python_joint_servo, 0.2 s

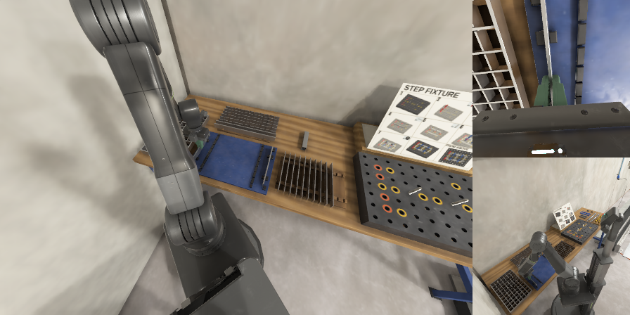R joints 13 39 105 0 37 37, 438 -155 32, 0 0 -100, -77 -64 0, 4. Torso joints 480. Base. Head -32 54. Camera -106 -39 659, 50 -31 -81, -52 -85 0
arm.servo_j([0.230, 0.674, 1.831, 0.002, 0.640, 0.643])
arm.gripper.move(0.004)
torso.move(0.480)
base.move(0.000, 0.000, 0.000)
head.move(-0.551, 0.948)

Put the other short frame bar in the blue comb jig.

arm.servo_j([0.228, 0.677, 1.834, -0.001, 0.631, 0.646])
arm.gripper.move(0.000)
